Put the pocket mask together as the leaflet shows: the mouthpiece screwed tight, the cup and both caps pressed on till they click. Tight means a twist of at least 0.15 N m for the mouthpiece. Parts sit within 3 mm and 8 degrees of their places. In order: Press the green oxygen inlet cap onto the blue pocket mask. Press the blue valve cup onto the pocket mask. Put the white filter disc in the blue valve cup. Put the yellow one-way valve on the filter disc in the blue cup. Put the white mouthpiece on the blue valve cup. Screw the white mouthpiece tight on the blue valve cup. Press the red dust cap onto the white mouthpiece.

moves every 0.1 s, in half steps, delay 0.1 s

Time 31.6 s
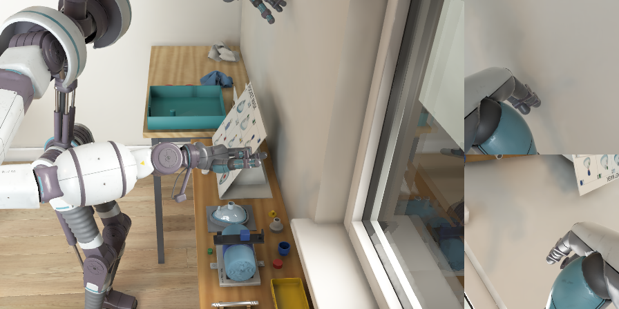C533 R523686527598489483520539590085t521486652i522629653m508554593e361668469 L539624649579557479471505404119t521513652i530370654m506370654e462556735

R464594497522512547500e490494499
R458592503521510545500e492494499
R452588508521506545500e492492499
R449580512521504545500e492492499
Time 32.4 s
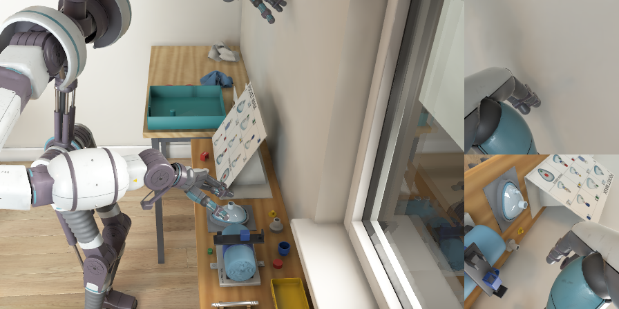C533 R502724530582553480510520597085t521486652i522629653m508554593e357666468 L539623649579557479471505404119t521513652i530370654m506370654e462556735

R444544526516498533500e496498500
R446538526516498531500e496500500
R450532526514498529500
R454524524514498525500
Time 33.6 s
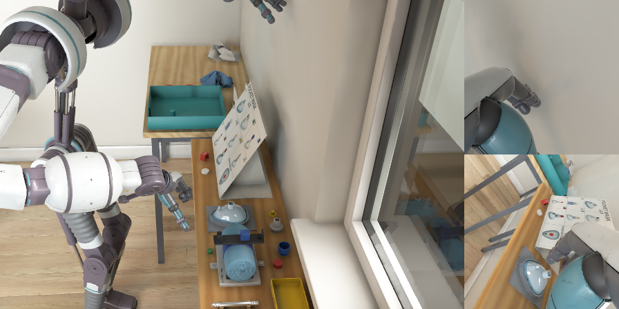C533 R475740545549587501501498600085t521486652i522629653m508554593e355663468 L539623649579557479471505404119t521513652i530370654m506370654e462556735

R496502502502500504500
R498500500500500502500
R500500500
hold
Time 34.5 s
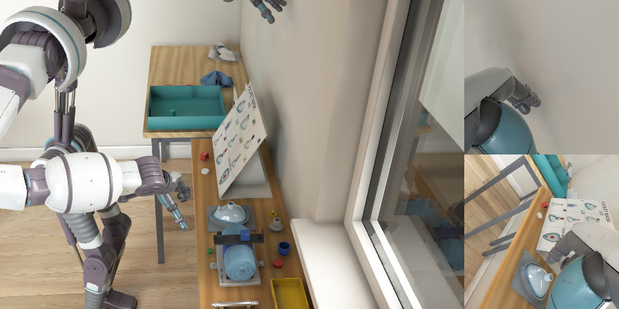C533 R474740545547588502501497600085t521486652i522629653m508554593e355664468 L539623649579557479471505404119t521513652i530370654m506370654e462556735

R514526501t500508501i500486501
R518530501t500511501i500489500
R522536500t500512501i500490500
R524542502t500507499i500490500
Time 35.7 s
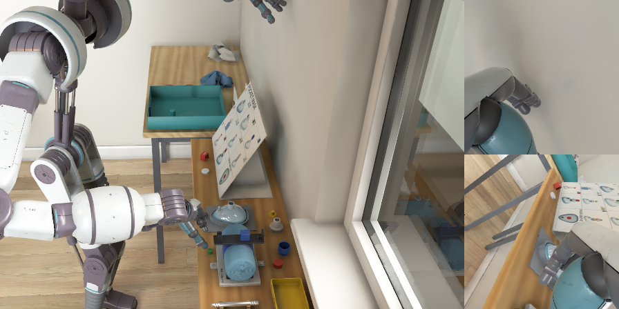C533 R488766546547588503501496600030t521519653i523585654m508554593e363695479 L539623649579557479471505404119t521513652i530370654m506370654e462556735

R510524501t500511500
R506520500500500500500t500499500i500499500
R504512500t501507499i502490498m500500498
Rt500501500i500500501m500500501
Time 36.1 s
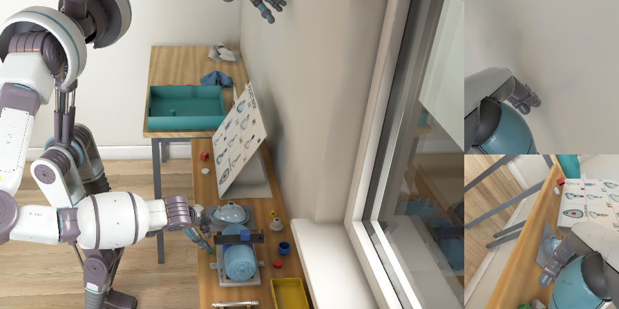C533 R490771546547588503501496600021t521527653i523584654m508554593e365699481 L539623649579557479471505404119t521513652i530370654m506370654e462556735

Rt500504500i499501501m500500501
Rt500503500i500499500m500500501
R502500498t499500500i500501500
R509504487t500501500i500500499
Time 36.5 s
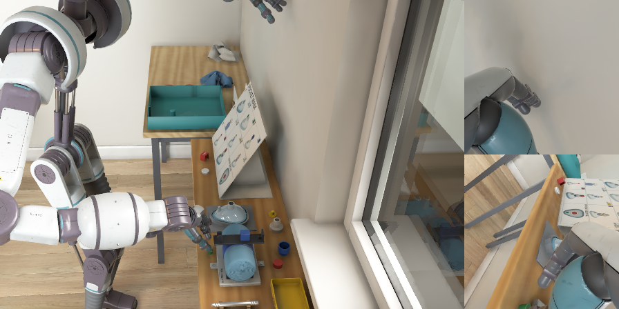C533 R490771546547588503501496600015t522532653i523580655m508554593e365700481 L539623649579557479471505404119t521513652i530370654m506370654e462556735

R518508479t500501500i500503500
R515516483i499501500
R506522494
R500522500
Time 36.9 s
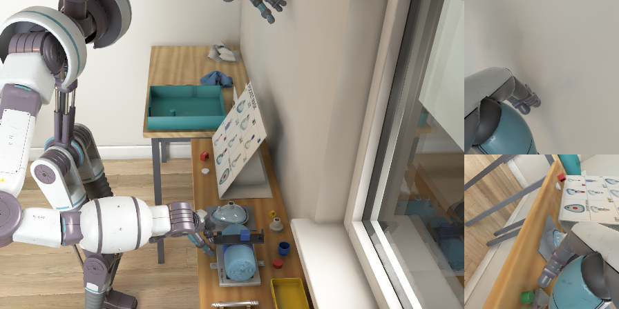C533 R493774543547588503501496600015t522533653i523583655m509554593e367701482 L539623649579557479471505404119t521513652i530370654m506370654e462556735

R500516500
R500510500
hold
hold
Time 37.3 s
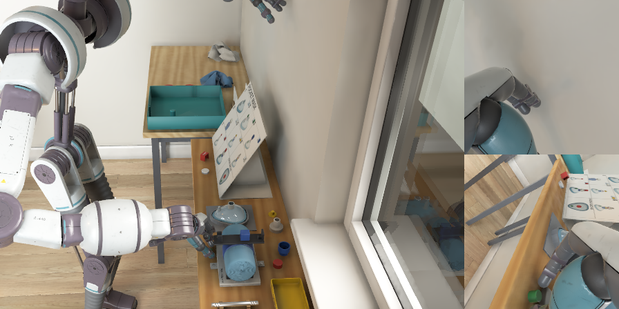C533 R493776543547588503501497600015t520533653i523583655m509554593e367703483 L538623649579557479471505404119t521513652i530370654m506370654e462556735

hold
R500502500t502500501
R500500500
Rt501502500i500497500
Rt501505500i501494500
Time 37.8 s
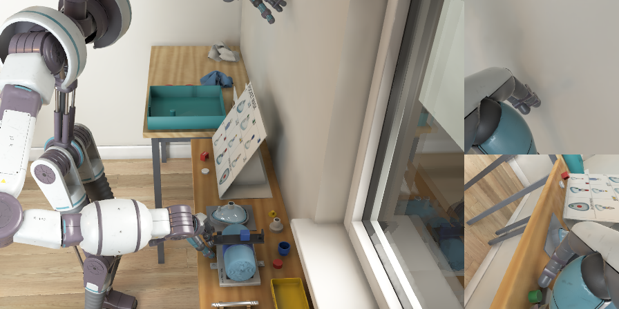C533 R493776543547588502501497600014t520534653i523583655m509554593e367703483 L539623649579557479471505404119t521513652i530370654m506370654e462556735

Rt501509500i501491500
Ri500496500
Rt501504499i500497499m500500499
Rt501506498i501494498m500499496
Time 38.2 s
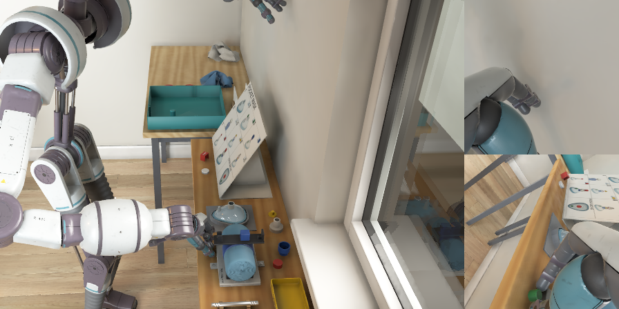C533 R493776543547588503501497600004t520541653i524575655m509554593e367703483 L538623649579557479471505404119t521513652i530370654m506370654e462556735

R500496500
R500490500t501504499i501496499m500500496
R500478504t501501500i500498500m500500496
R499464510
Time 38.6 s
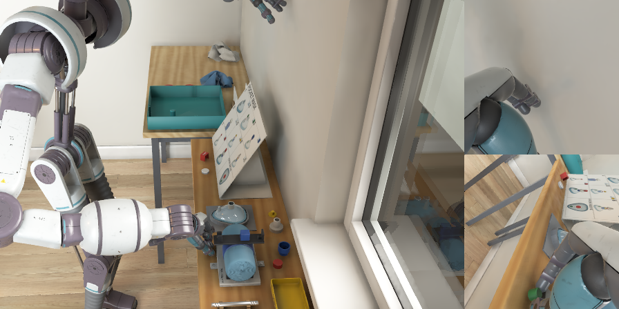C533 R493775543547588503501496600001t521542652i524574654m509554589e367702483 L539623649579557479471505404119t521513652i530370654m506370654e462556735

R494452529m500501497
R488448555
R484454577
R483462592
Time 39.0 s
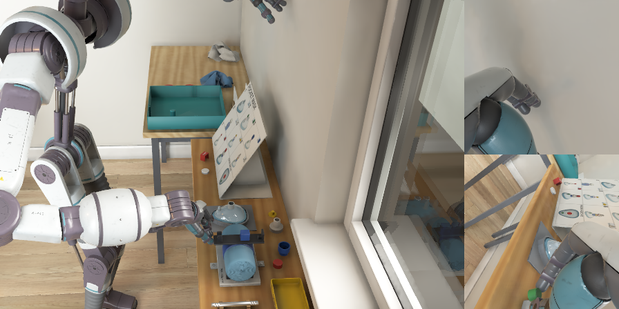C533 R491766549547588503501497600002t521542653i524574655m509555585e367700481 L539623649579557479471505404119t521513652i530370654m506370654e462556735

R491470599
R506474602
R525480594
R540492579
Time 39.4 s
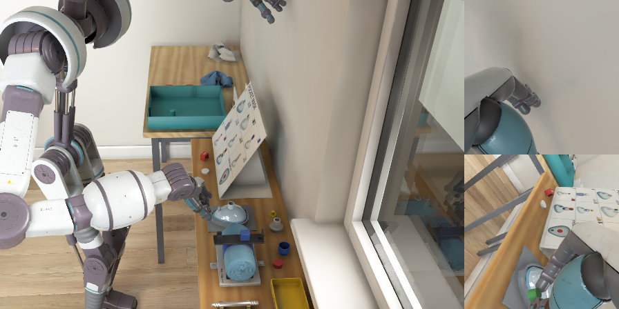C533 R490759569547588502501497600002t521542653i524574655m509555585e372705485 L538623649579557479471505404119t521513652i530370654m506370654e462556735

R544502559
R535510540
R520512523
hold
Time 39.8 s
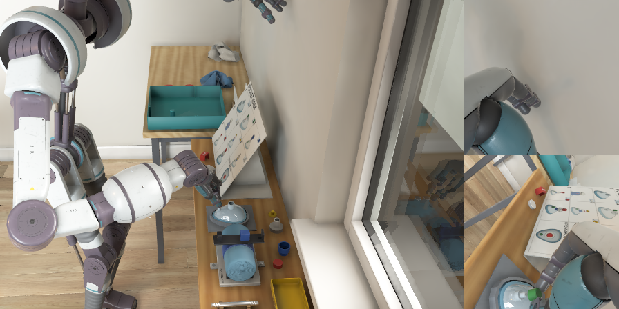C533 R498759583547588503501497600002t521542653i524574655m509555585e383715493 L539623649579557479471505404119t521513652i530370654m506370654e462556735

hold
hold
hold
R502506498504500502500
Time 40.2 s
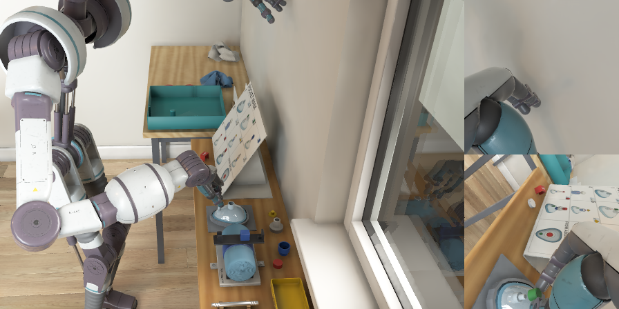C533 R499760584547588503501497600002t521542653i524574655m509555585e384717494 L538623649579557479471505404119t521513652i530370654m506370654e462556735

R502510496508500503500
R500512496508500503500
R500512498
R500514500
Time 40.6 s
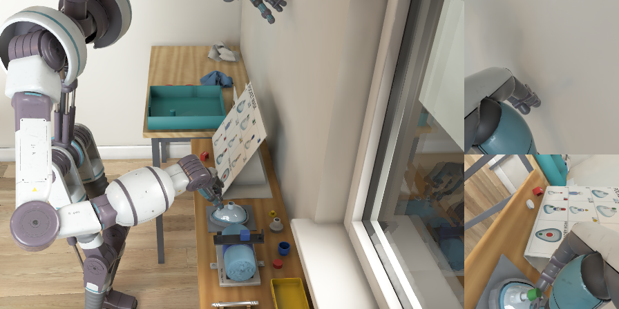C533 R499762583545589506501492600002t521542653i524574655m509555585e383717494 L539623649579557479471505404119t521513652i530370654m506370654e462556735

R500514502
R500514500
R500512500t499502499m500499501
R498508500
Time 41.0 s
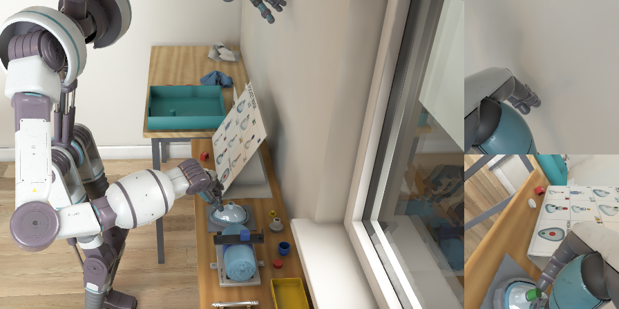C533 R499764583545589507501492600002t521542653i524574655m509555585e383718495 L539623649579557479471505404119t521513652i530370654m506370654e462556735

hold
hold
hold
Rt502505499i501495498
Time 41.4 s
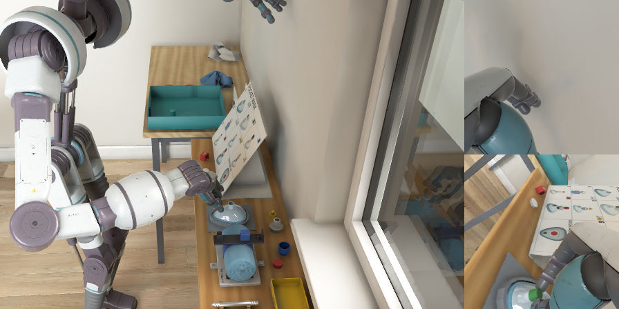C533 R499765583545589507501492600002t520542652i524574655m509554586e382718495 L538623649579557479471505404119t521513652i530370654m506370654e462556735

R500502500t502509498i501491497m500501498
Rt502510498i501490497m500500496
R500504500t503511497i502489497
R498508500t503513496i502487496m500500496
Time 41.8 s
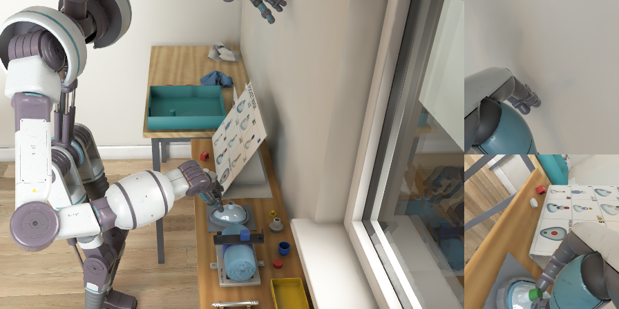C533 R499765583545589507501492600001t520543652i524573654m509555584e382718495 L539623649579557479471505404119t521513652i530370654m506370654e462556735

R496512500t503516495i502484495m500501497
R498514500t504518494i503482493
R500514500t506520493i504480492m500501499
R500512500t507522493i504477491
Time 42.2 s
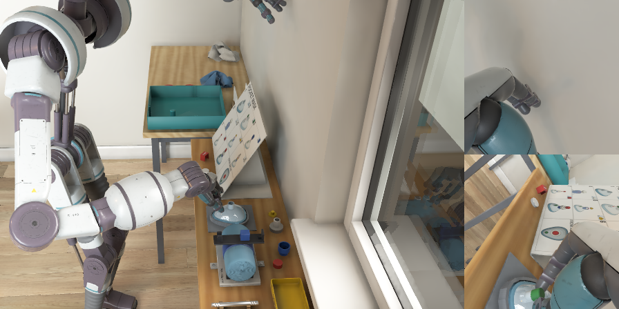C533 R499767583545589507501492600000t518544652i524572654m509555580e382718495 L538623649579557479471505404119t521513652i530370654m506370654e462556735

Ri504478491
hold
Rt509521492
hold
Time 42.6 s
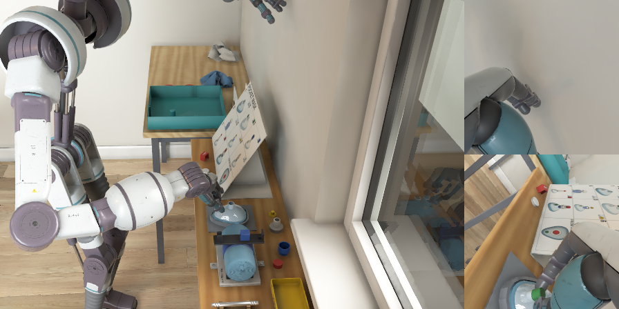C533 R499767584545589507501492600000t517545652i525571654m509556579e382718495 L539624649579557479471505404119t521513652i530370654m506370654e462556735

Rt507516495i502483494
R498504500t502505499i500494498
R500500500t500499500i500501500
hold
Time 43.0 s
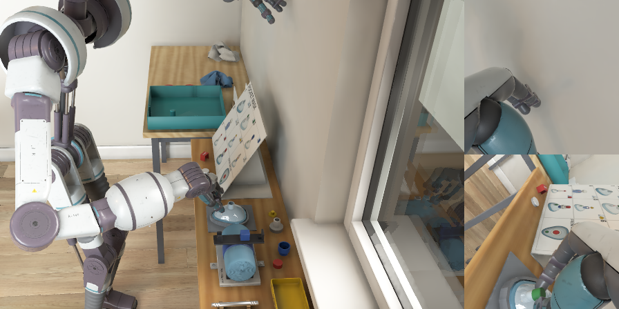C533 R499767584545589507501492600000t517544652i525572654m509556579e382718495 L539624649579557479471505404119t521513652i530370654m506370654e462556735

Rt501499500i501501500
hold
Rt501497500i500503500
Rt502492501i498508500m500499505
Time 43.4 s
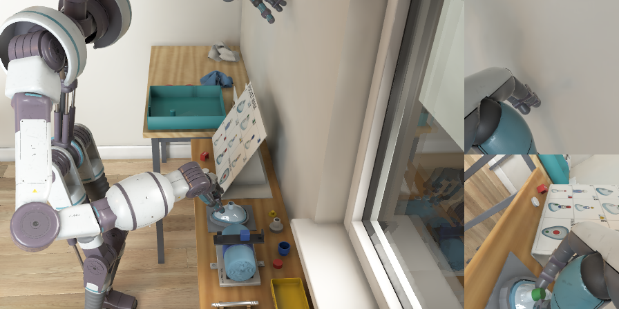C533 R499767583545589507501492600003t517542652i525574654m509556579e382718495 L538623649579557479471505404119t521513652i530370654m506370654e462556735

Rt504491501i498508500m500498509
Rt503494501m500498509
Rm500498505
Rt501500500m500500503
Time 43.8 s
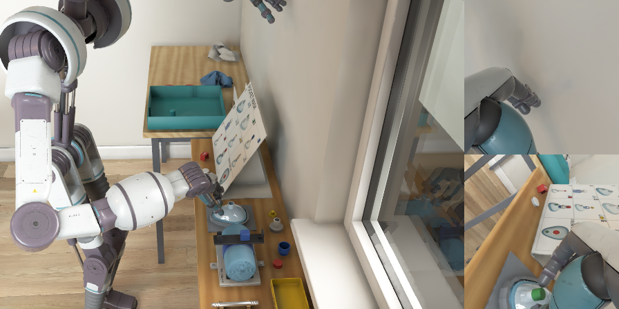C533 R499767584545589507501492600014t520534653i523582654m509553588e382718495 L539623649579557479471505404119t521513652i530370654m506370654e462556735

R502498500500502500500t501498500i499502500m500500503
R510482499498506500500t501495500i499505500
R522464496498514500500t501491500i499508500m500501502
R543448491498520500500t500490500i498509500m500501502
R561444487498526502500i499507500
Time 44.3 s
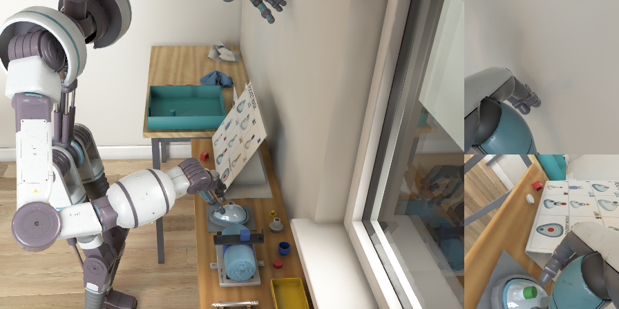C533 R501764583545589505504493600019t521530653i523586654m509553591e384718495 L538623649579557479471505404119t521513652i530370654m506370654e462556735

R579442480496530500500
R586452474496532500500i500501500
R589470457496532500500
R586488445496532500500
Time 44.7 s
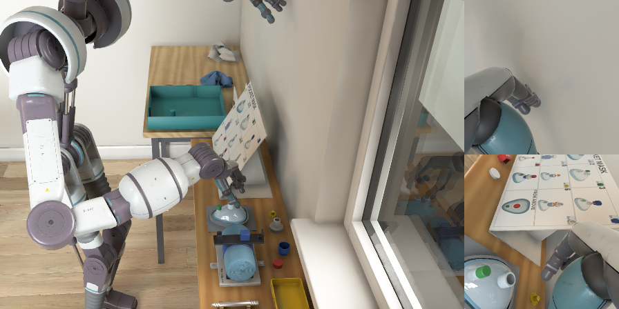C533 R517752578544589493526495596032t521522653i522594654m509554593e394719499 L539623649579557479471505404119t521513652i530370654m506370654e462556735

R579510434496532498500
R573526428496532498500
R569538425496534498500
R565542425496532498500e516520531
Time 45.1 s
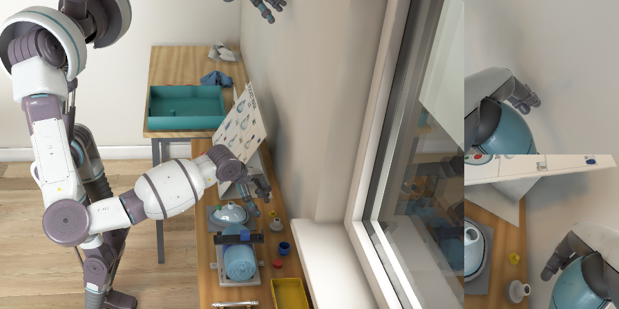C533 R534752565541589481548497588032t521522653i522594654m509554593e402721503 L539623649579557479471505404119t521513652i530370654m506370654e462556735

R559544431494530498500
R552540438494528498500
R539536453496522498500
R526528468496516498500
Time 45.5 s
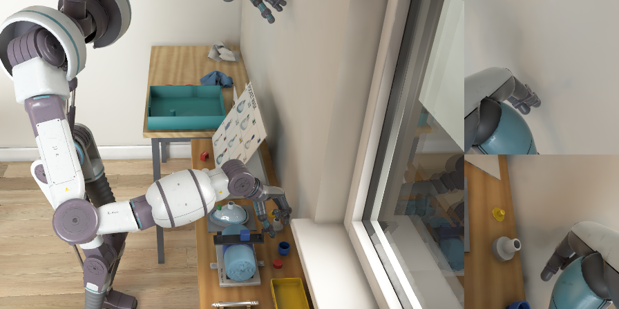C533 R546760550535589470566499575032t521522653i522594654m509554593e406724509 L539623649579557479471505404119t521513652i530370654m506370654e462555735

R513516485
hold
hold
R498502500500500500500
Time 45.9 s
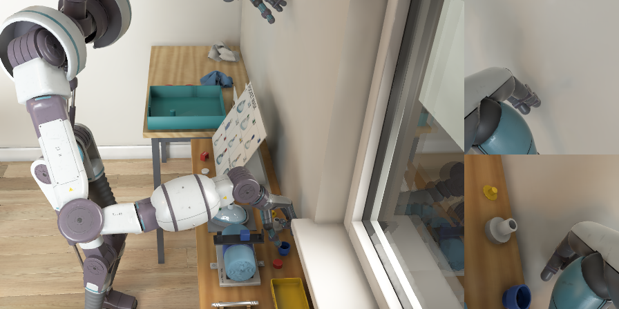C533 R550764545533588467571500570032t521522653i522594654m509554593e408726511 L539623649579557479471505404119t521513652i530370654m506370654e462556735

R500504498
R502514498
R500524500
R500534500
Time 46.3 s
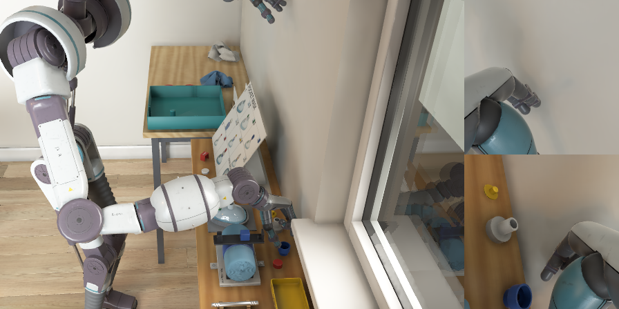C533 R550765545533588467571500570032t521522653i522594654m509554593e407726511 L539623649579557479471505404119t521513652i530370654m506370654e462556735

R500536500
R500530500
R498522500
R498512500
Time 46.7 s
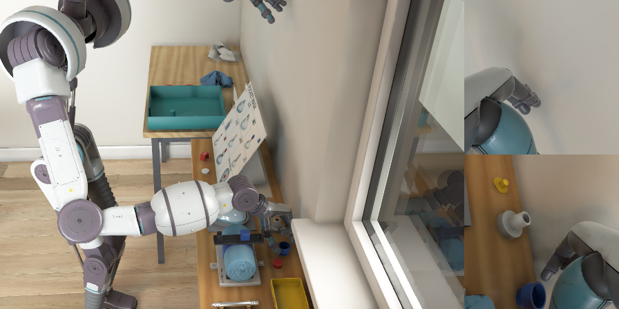C533 R550772545533588467571500570032t521522653i522594654m509554593e407727513 L539623649579557479471505404119t521513652i530370654m506370654e462556735

hold
hold
Rt500502500i500499500
Rt500505500i500495500
Rt501509500i501492500
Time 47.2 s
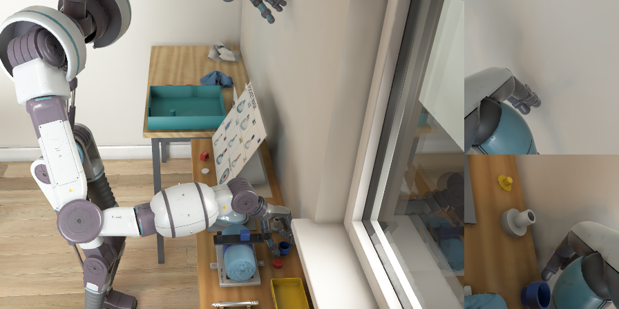C533 R550773545533588467571500570032t521522653i522594654m509554593e406728513 L539623649579557479471505404119t521513652i530370654m506370654e462556735

Rt500510500i501490500
Rt500502500i500498500m500500499
Rt500509498i501490498m500500497
Rt502518495i503482495m500499496
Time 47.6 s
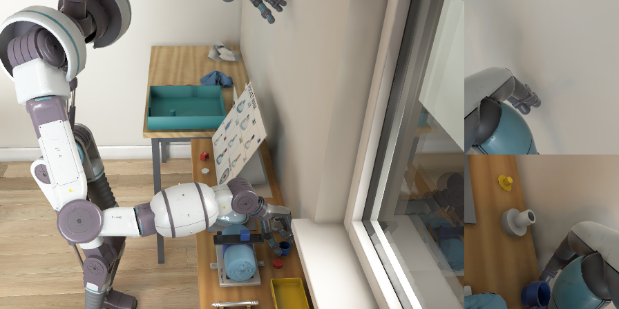C533 R550773545533588467571500570019t521530653i522586655m509554593e406728513 L539623649579557479471505404119t521513652i530370654m506370654e462556735

Rt502524493i504477493m500500496
Rt502522494m500500496
R500494500t502523494i503477493m500500496
R500484500m500500496
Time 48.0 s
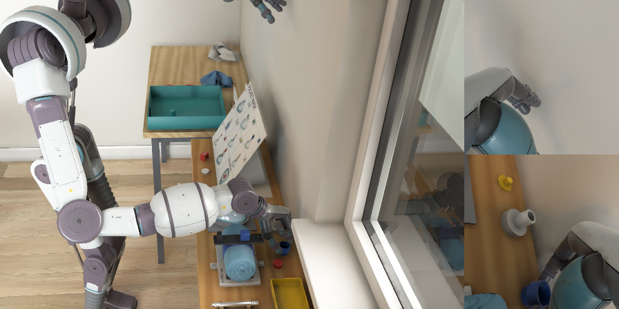C533 R550773545533588467571500570016t521533652i523584654m509554588e406728513 L539623649579557479471505404119t521513652i530370654m506370654e462556735

R494468504m500500496
R485458513m500500496
R466450533
R449448548t503523494m500501497
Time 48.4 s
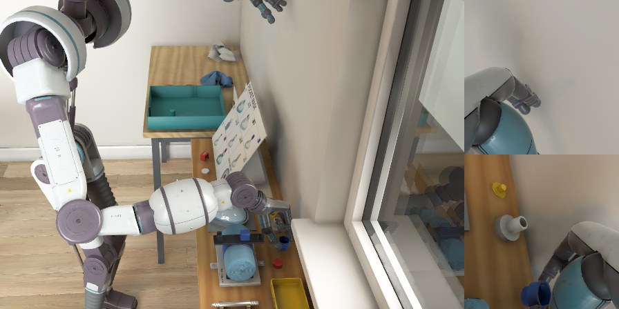C533 R548767546533588467571500570016t521533652i523584654m509554583e406727512 L539623649579557479471505404119t521513652i530370654m506370654e462556735

R436452561
R429458567
R425464574m500501499
R423468574
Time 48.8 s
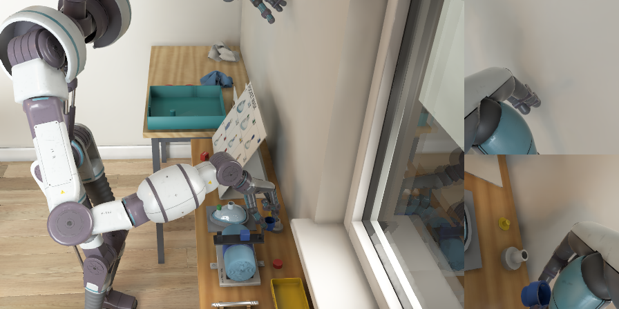C533 R536757558533588467571500570016t521533653i523584654m509555580e400728511 L539623649579557479471505404119t521513652i530370654m506370654e462556735

R423472574
R423480574
R429488569
R436498563
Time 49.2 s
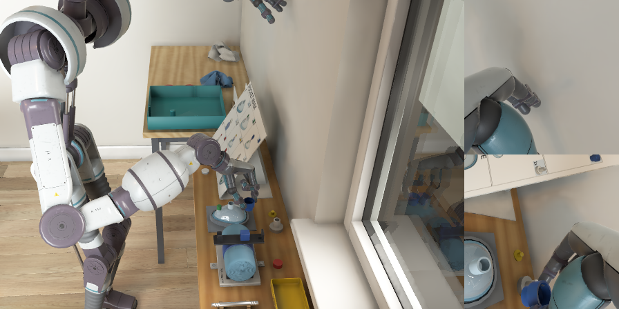C533 R520752574533588466571500570016t521533653i523584654m509556579e393732513 L539623649579557479471505404119t521513652i530370654m506370654e462556735

R451508548
R468514530e479518520
R485510515
hold
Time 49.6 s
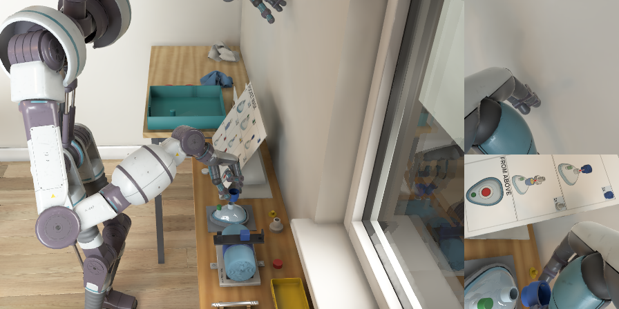C533 R509753584533588466571500570016t521533653i523584654m509556579e388736517 L538623649579557479471505404119t521513652i530370654m506370654e462556735

hold
hold
R498508500
R498516502
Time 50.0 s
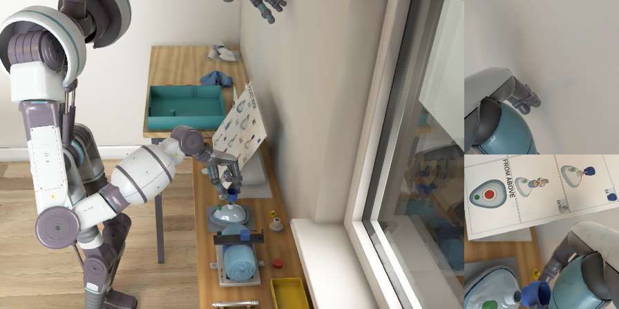C533 R508753585533588466571500570016t521533653i523584654m509556579e388737518 L539623649579557479471505404119t521513652i530370654m506370654e462556735

R498518502
R500514502
R500514500
R500516500
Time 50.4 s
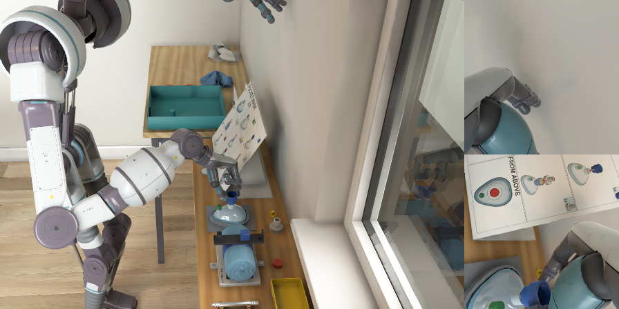C533 R508757585533588466571500570016t521533653i523584654m509556579e386738519 L539623649579557479471505404119t521513652i530370654m506370654e462555735

R500516500
R500514500
R500514500t504523494
R500516500
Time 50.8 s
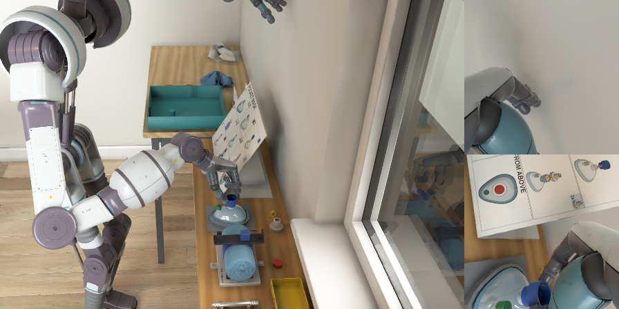C533 R508760585533588466571500570016t521533653i523584654m509556579e385738519 L539623649579557479471505404119t521513652i530370654m506370654e462556735

R500516500
R498516500
R498516500
hold
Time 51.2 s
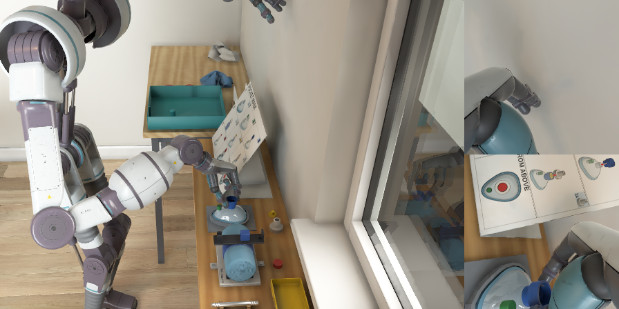C533 R508761585533588466571500570016t521533653i523584654m509556579e384738519 L538623649579557479471505404119t521513652i530370654m506370654e462555735

hold
hold
R500508500t504518496i503483496
R500502500t502506499i501494499
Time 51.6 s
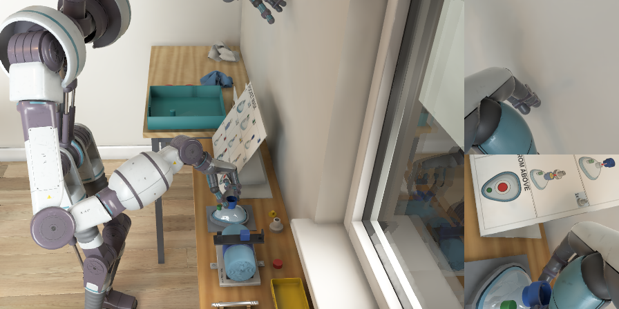C533 R508761585533588466571500570016t520533653i523584654m509556579e384738519 L538624649579557479471505404119t521513652i530370654m506370654e462556735

Rt500499500i500501500
hold
hold
Rt500499500i500501500
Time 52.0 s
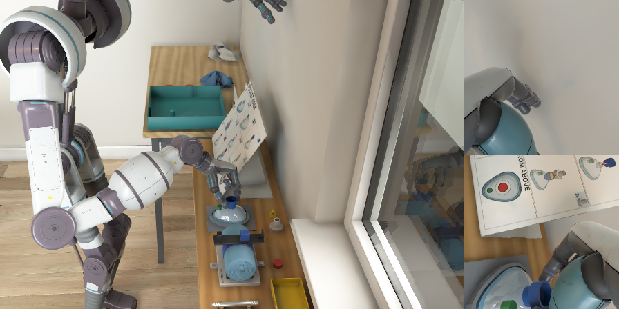C533 R508762585533588466571500570020t520531653i523586654m509556579e384738519 L539623649579557479471505404119t521513652i530370654m506370654e462556735

Rt500497500i500502500
Rt500492500i499507500m500499504
Rt501493500i499507500m500499508
Ri499504500m500498509
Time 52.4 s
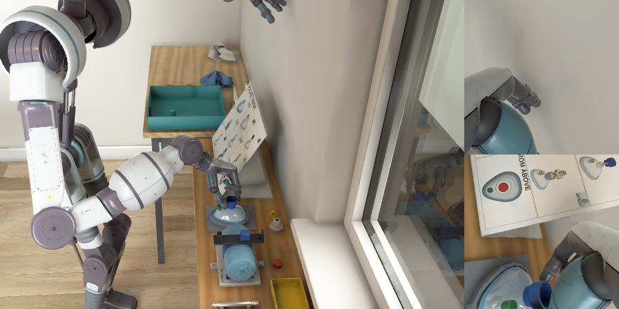C533 R508762585533588466571500570027t520526653i522590654m509555581e384738519 L538623649579557479471505404119t521513652i530370654m506370654e462555735

Rt501499500m500500507
R500498500m500500505
R500486500m500501504
R500474500
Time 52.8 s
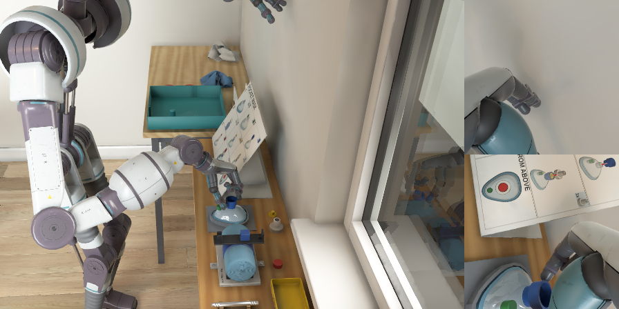C533 R508761585533588466571500570030t521523653i522593654m509554591e384738519 L538623649579557479471505404119t521513652i530370654m506370654e462555735

R500466500
R500466500
R502478500
hold
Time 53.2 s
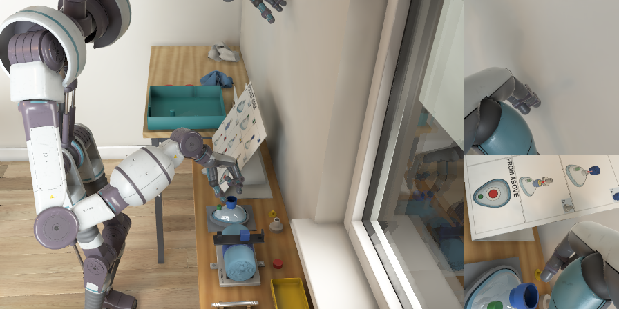C533 R508754585533588466571500570030t521523653i522593654m509555593e386737518 L539623649579557479471505404119t521513652i530370654m506370654e462555735

R500500500
hold
hold
Rt500496501i500505501
Rt500485502i499517502
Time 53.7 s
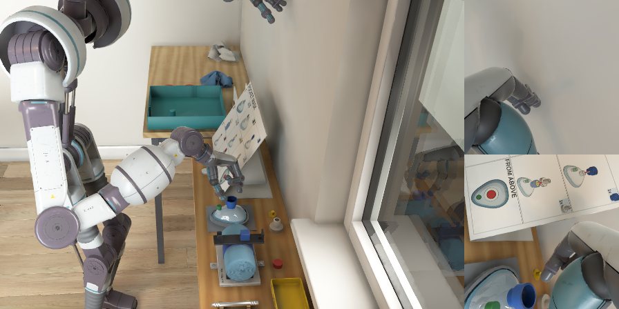C533 R508754585533588466571500570030t521523653i522593654m509555593e387737518 L539623649579557479471505404119t521513652i530370654m506370654e462555735

Rt500473501i500527501
Rt500470498i500526498
Rt500478497i501518496
hold
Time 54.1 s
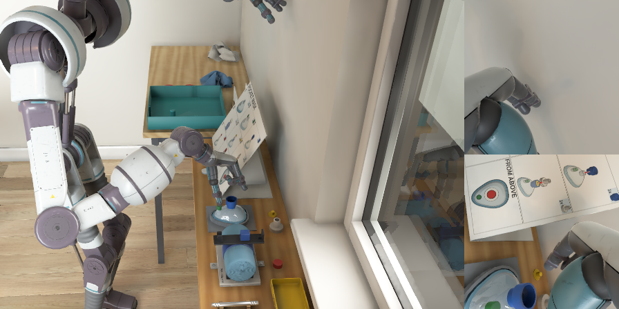C533 R508754585533588466571500570070t521497654i521621655m509555593e387737518 L539623649579557479471505404119t521513652i530370654m506370654e462555735

hold
hold
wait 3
R484490507500492504500t500507501i499497500
R465482517503482508500t500511501i499493500
